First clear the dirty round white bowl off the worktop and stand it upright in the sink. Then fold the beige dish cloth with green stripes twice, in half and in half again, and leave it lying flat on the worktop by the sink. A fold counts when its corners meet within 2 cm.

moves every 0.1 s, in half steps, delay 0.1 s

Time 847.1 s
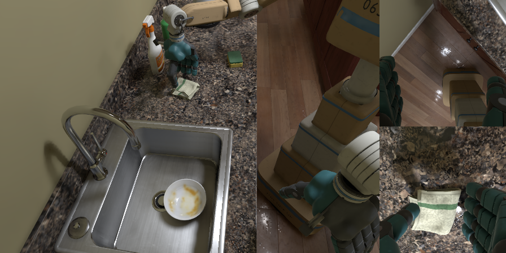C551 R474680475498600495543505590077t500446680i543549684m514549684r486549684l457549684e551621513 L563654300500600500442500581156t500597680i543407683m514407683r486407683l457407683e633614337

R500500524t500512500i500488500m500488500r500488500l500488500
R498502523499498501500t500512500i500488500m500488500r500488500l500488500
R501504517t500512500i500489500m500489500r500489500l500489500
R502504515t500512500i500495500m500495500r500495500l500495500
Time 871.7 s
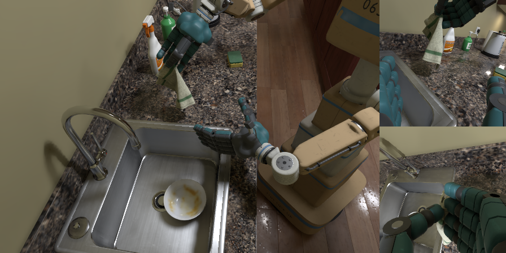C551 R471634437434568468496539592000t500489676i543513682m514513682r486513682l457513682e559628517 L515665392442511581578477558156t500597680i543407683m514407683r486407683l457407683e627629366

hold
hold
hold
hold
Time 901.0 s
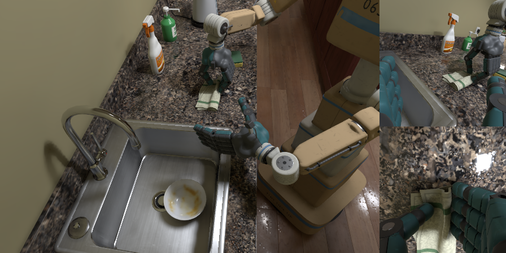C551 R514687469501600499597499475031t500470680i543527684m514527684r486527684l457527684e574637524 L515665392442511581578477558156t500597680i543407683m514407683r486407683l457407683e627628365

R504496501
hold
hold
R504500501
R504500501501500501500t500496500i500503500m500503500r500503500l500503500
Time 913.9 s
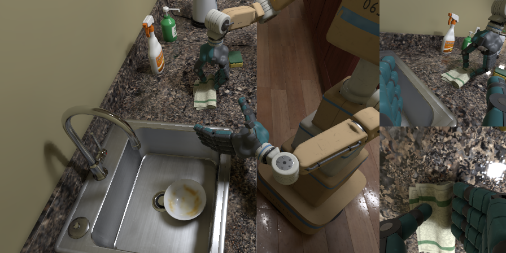C551 R508684471489599501599511490032t500469680i543526683m514526683r486526683l457526683e574636526 L515665392443511581578477558156t500597680i543407683m514407683r486407683l457407683e627628365

Rt500500501i500501500m500501500r500501500l500501500
Rt500503500i500497500m500497500r500497500l500497500
Rt500501500i500498500m500498500r500498500l500498500
hold
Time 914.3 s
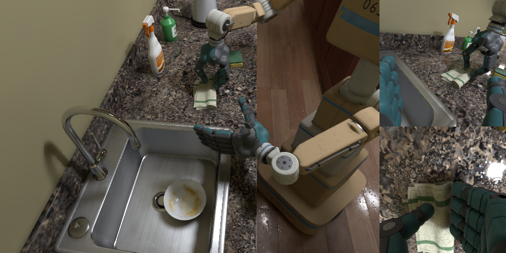C551 R509684471489599501599511490027t500471680i543524683m514524683r486524683l457524683e574636527 L515665392443511581578477558156t500597680i543407683m514407683r486407683l457407683e627628365

Rt500502500i500498500m500498500r500498500l500498500
Rt500501500i500499500m500499500r500499500l500499500
hold
Rt500503500i500499500m500499500r500499500l500499500
R500494503500498503500t500501500
R496494504500496503500
R495494506t500501500
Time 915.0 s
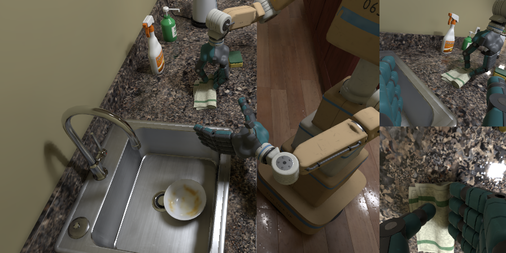C551 R508684471488599501599512491023t500474680i543522683m514522683r486522683l457522683e574636527 L515665392443511581578477558156t500597680i543407683m514407683r486407683l457407683e627628365

R492496503
R490500502t500502500
R492502500t500501500
R494502500
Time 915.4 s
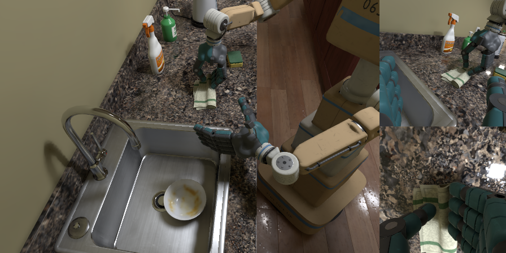C551 R506684472489599501599511492021t500475680i543522683m514522683r486522683l457522683e573635527 L515665392442511581578477558156t500597680i543407683m514407683r486407683l457407683e627628365

R496502499500498500500t500501500
R497502500500498497500
R499502499500500497500
R499502499
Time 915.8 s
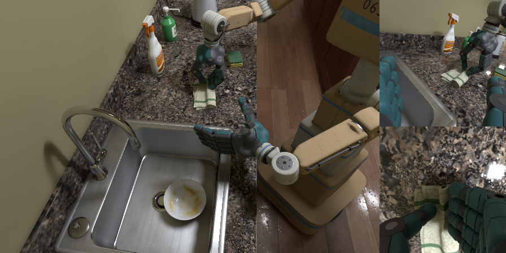C551 R504685472490600501599510493021t500475680i543522683m514522683r486522683l457522683e572635526 L515665392442511581578477558156t500597680i543407683m514407683r486407683l457407683e627628365

R503502500
R504502501
R503502500
R503502500
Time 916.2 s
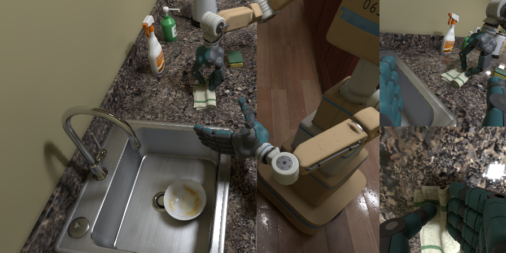C551 R504687472490600501599510493020t500476680i543522683m514522683r486522683l457522683e572635525 L515665392442511581578477558156t500597680i543407683m514407683r486407683l457407683e627628365

R503502500
R503502503i500499500
R501504501
R501506501
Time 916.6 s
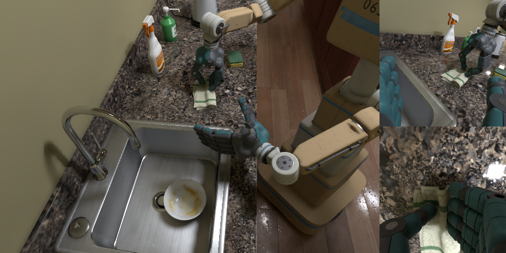C551 R504687472490600501599510493020t500476680i543521683m514521683r486521683l457521683e573636525 L515665392443511581578477558156t500597680i543407683m514407683r486407683l457407683e627628365

R501506501
R501508501
hold
R501496501m500500501r500500501l500500501
Ri500500501
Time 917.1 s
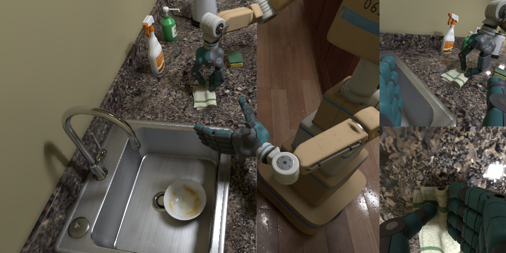C551 R504687472491600500599509493020t500476680i543521683m514521683r486521683l457521683e572635525 L516665392443511581578477558156t500597680i543407683m514407683r486407683l457407683e627628365

hold
hold
hold
hold
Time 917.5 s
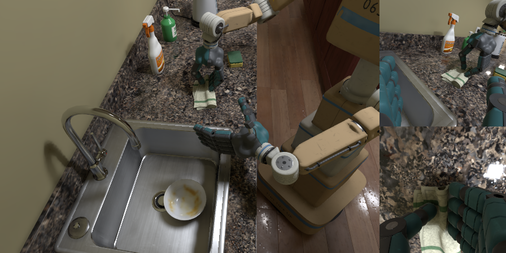C551 R504687472491600501599509493020t500476680i543521684m514521684r486521684l457521684e572635525 L515665392443511581578477558156t500597680i543407683m514407683r486407683l457407683e627628365

R504502501500500497500
R504504501500500494500m500501500r500501500l500501500
R501506501500502492500i500501500
R501506501500502492500
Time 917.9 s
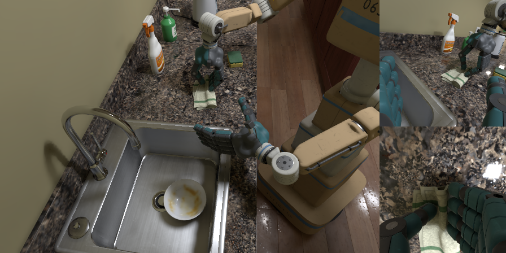C551 R504687472493600500599507493019t500476680i543520684m514520684r486520684l457520684e572635525 L515665392442511581578477558156t500597680i543407683m514407683r486407683l457407683e627628365

R503506503500500494500i500502500m500502500r500502500
Rl500502500
hold
hold
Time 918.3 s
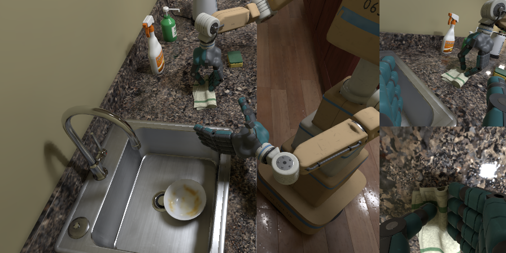C551 R504688472497600500600503493019t500476680i543521683m514521683r486521683l457521683e570634524 L515665392442511581578477558156t500597680i543407683m514407683r486407683l457407683e627628365

R504506501501500496500i500502501m500502501r500502501l500502501
R503508503501500493500
R504508501500502494500
R506508503t500497501i500505501m500505501r500505501l500505501
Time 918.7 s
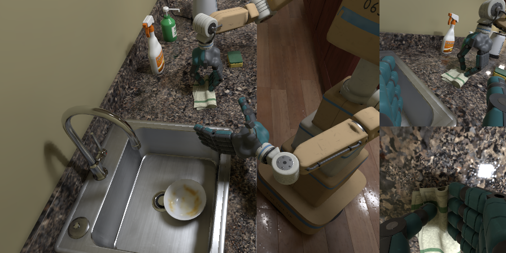C551 R503688472500600500600500493019t500476680i543521683m514521683r486521683l457521683e569634523 L515665392442511581578477558156t500597680i543407683m514407683r486407683l457407683e627628365

R503508503t500496501i500506501m500506501r500506501l500506501
R501510501t500495501i500506501m500506501r500506501l500506501
R500510503501500501500t500491501i500508500m500508500r500508500l500508500
R500508503t500490501
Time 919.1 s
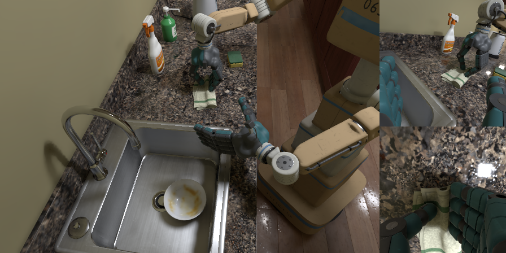C551 R503688472501600500600499492022t500476680i543524684m514524684r486524684l457524684e568633523 L516665392442511581578477558156t500597680i543407683m514407683r486407683l457407683e627628365

Rt500489501i500507500m500507500r500507500l500507500
Rt500490501i500505501m500505501r500505501l500505501
hold
Rt500498501i500502501m500502501r500502501l500502501
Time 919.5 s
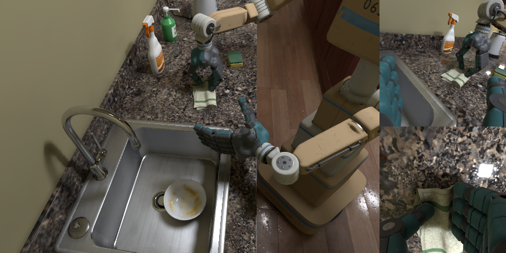C551 R502688472500600500600500493033t500470680i543529683m514529683r486529683l457529683e568634522 L515665392443511581578477558156t500597680i543407683m514407683r486407683l457407683e627628365

Rt500501500i500501500m500501500r500501500l500501500
hold
hold
R501508501
R499506501t500499501
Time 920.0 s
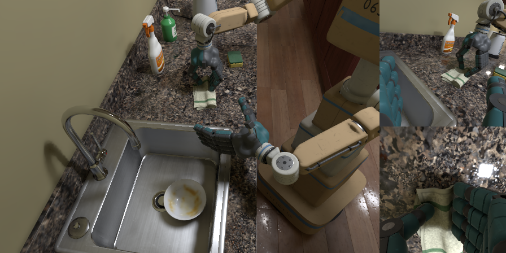C551 R502688472500600500600500493032t500471679i543529683m514529683r486529683l457529683e568634522 L515665392443511581578477558156t500597680i543407683m514407683r486407683l457407683e627628365

Rt500496501
Rt500495501
Rt500494501i500501501m500501501r500501501l500501501
Rt500493501
Rt500492502
Rt500492502
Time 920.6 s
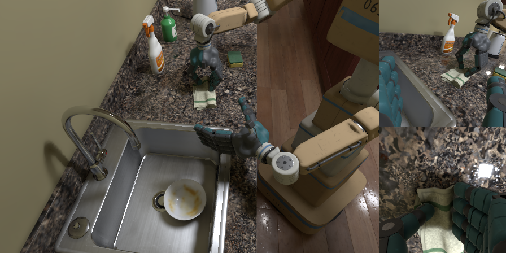C551 R502688472500600500600500493033t500471679i543530683m514530683r486530683l457530683e567633522 L516665392442511581578477558156t500597680i543407683m514407683r486407683l457407683e627628365

Rt500492502
Rt500492502
R501508501t500488502i500505501m500505501r500505501l500505501
R499508501t500487502
R499506501500500503500t500487501i500506500m500506500r500506500l500506500
Rt500488501i500505500m500505500r500505500l500505500
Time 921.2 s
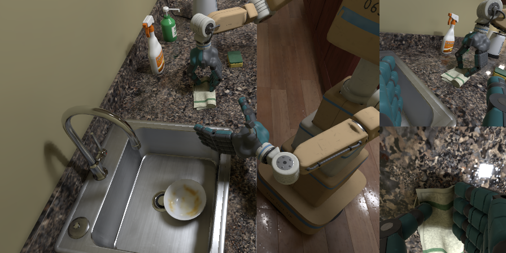C551 R501688472500600500600500493041t500465680i543532684m514532684r486532684l457532684e567633522 L516665392442511581578477558156t500597680i543407683m514407683r486407683l457407683e627628365

Ri500504500m500504500r500504500l500504500
hold
Rt500497500i500502500m500502500r500502500l500502500
Rt500501500i500501500m500501500r500501500l500501500
hold
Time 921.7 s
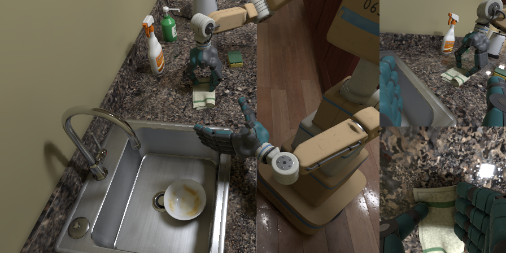C551 R501688472499600500600501493047t500461680i543534683m514534683r486534683l457534683e567633522 L515665392443511581578477558156t500597680i543407683m514407683r486407683l457407683e627628365

R504504501t500502500i500500501m500500501r500500501l500500501
R506498503
R506492503501502501500
R504484501
R503476497500500503500t500501500
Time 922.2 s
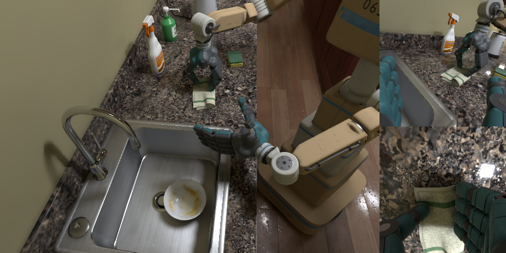C551 R501687473499600500600501492046t500462680i543534684m514534684r486534684l457534684e567633522 L515665392443511581578477558156t500597680i543407683m514407683r486407683l457407683e627628365

R498464485500500500500i500499500m500499500r500499500l500499500
R496460472500500497500
R496464463500500494500
R506510511501500501500i500499500m500499500r500499500l500499500
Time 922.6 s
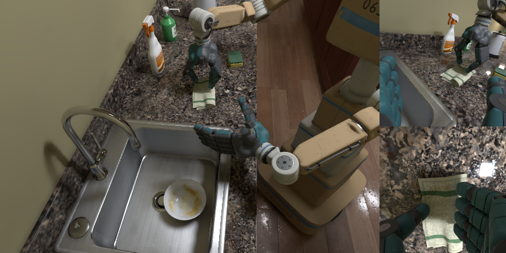C551 R500680468500600500600500492045t500463680i543533684m514533684r486533684l457533684e564632520 L515665392442511581578477558156t500597680i543407683m514407683r486407683l457407683e627629365

hold
Rt500501500
R501492501499500501500
Ri500499500m500499500r500499500l500499500
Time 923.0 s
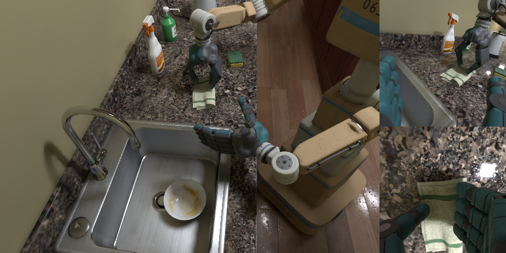C551 R500683471499600500600501492044t500463680i543533684m514533684r486533684l457533684e565632522 L515665392443511581578478558156t500597680i543407683m514407683r486407683l457407683e627629366

R503496497
R504492493
R501488487500500503500i500501500m500501500r500501500l500501500
R499484477500500506500
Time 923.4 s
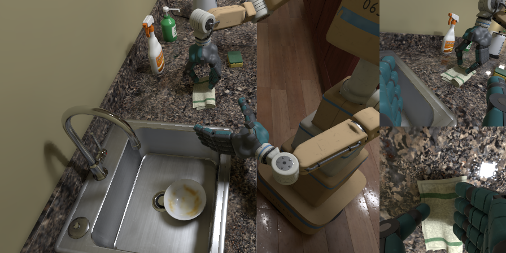C551 R500682469498600500600502492043t500463680i543532684m514532684r486532684l457532684e565632521 L515665392443511581578477558156t500597680i543407683m514407683r486407683l457407683e627628365

R499482469500500506500
R500482462500500506500
R500486459500500506500
R498492458500500506500
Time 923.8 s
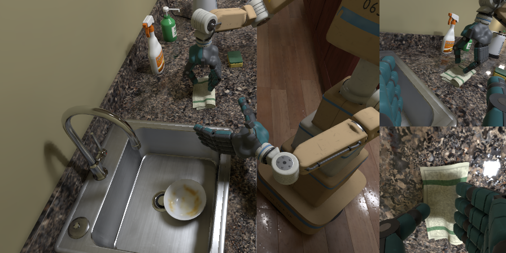C551 R499679463494600500600506492044t500463680i543533684m514533684r486533684l457533684e564634516 L515665392442511581578477558156t500597680i543407683m514407683r486407683l457407683e627628365

R497494459
R497496462500500503500
R496496463500500503500
R499498466
